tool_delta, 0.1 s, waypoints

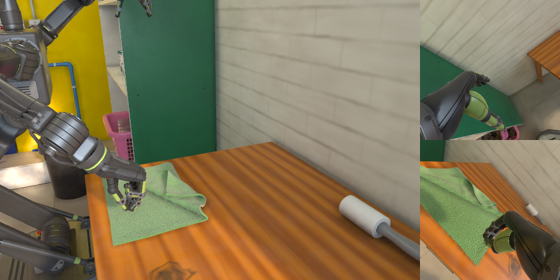R -189 399 645, 0 100 0, 80 -1 59, 0, tips 15 41 124, 24 50 125, 6 50 125, -10 41 60, -22 40 54. L -280 7 1319, 0 100 0, -93 0 -37, 96, tips 15 12 123, 21 -106 124, 4 -106 125, -13 -107 122, -28 -104 102. Camera 469, -1 36 93, 100 2 0

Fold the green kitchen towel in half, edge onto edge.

R516562460501500521505t500492501i500509501m500510500r500500501l501499504 L500499500
